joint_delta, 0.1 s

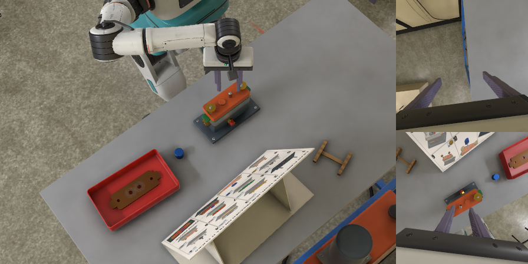R joints 135 34 -114 95 -54 91 96, 437 -167 1094, 0 0 -100, -67 -74 0, 43. L joints -35 134 26 72 129 -86 4, 493 453 1059, 0 0 -100, 0 -100 0, 128. Torso joints 330. Base. Camera 1082 -727 2562, -36 24 -90, 65 76 -6

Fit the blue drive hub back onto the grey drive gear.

R502527495507489508394500 B500500500
